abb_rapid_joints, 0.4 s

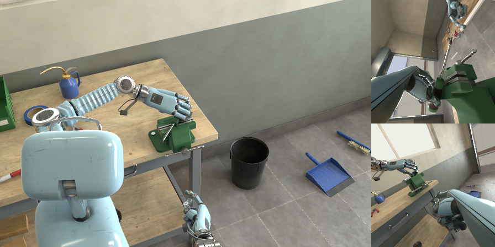R joints 43 31 -68 108 52 -22 66, 345 205 13, -60 65 -46, 76 65 -8, 0, tips 34 119 86, 32 166 127, 6 63 69, -10 58 63, -22 57 56. L joints -16 79 26 87 119 -48 -95, 479 533 148, 50 41 -76, -64 77 0, 26, tips 17 -69 128, 24 -112 128, 7 -111 128, -11 -105 122, -28 -108 106. Torso joints 421. Camera 43 -554 1116, 30 69 -66, 92 -40 -1
T_ROB_R: MoveAbsJ [42.7,31.0,-67.9,107.8,51.8,-21.8,66.2], vmax, fine, tool0;
T_ROB_R: g_MoveTo 0.0;
T_ROB_R: Set_thumb [34.3,119.0,85.9];
T_ROB_R: Set_index [32.2,166.5,126.8];
T_ROB_R: Set_middle [5.6,62.9,68.6];
T_ROB_R: Set_ring [-9.5,57.7,62.8];
T_ROB_R: Set_little [-21.5,57.2,56.4];
T_ROB_L: MoveAbsJ [-16.1,79.0,25.7,87.4,118.8,-47.6,-94.8], vmax, fine, tool0;
T_ROB_L: g_MoveTo 26.2;
T_ROB_L: Set_thumb [16.7,-68.6,128.4];
T_ROB_L: Set_index [24.1,-111.9,127.7];
T_ROB_L: Set_middle [6.6,-110.8,127.6];
T_ROB_L: Set_ring [-11.1,-105.0,122.5];
T_ROB_L: Set_little [-27.9,-107.9,105.9];
Set_torso [421.2];

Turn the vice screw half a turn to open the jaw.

T_ROB_R: MoveAbsJ [42.7,30.9,-68.0,107.7,51.8,-21.8,66.2], vmax, fine, tool0;
T_ROB_R: Set_thumb [34.1,119.1,85.4];
T_ROB_R: Set_index [31.9,167.4,127.1];
T_ROB_R: Set_middle [5.6,62.9,68.5];
T_ROB_R: Set_ring [-9.8,57.9,63.3];
T_ROB_R: Set_little [-20.9,57.3,56.0];
T_ROB_L: MoveAbsJ [-16.1,79.1,25.7,87.3,118.8,-47.6,-94.7], vmax, fine, tool0;
T_ROB_L: g_MoveTo 55.9;
T_ROB_L: Set_thumb [16.6,-48.5,126.3];
T_ROB_L: Set_index [24.3,-133.9,126.8];
T_ROB_L: Set_middle [6.6,-126.8,128.6];
T_ROB_L: Set_ring [-11.1,-121.8,123.5];
T_ROB_L: Set_little [-26.9,-125.8,105.9];
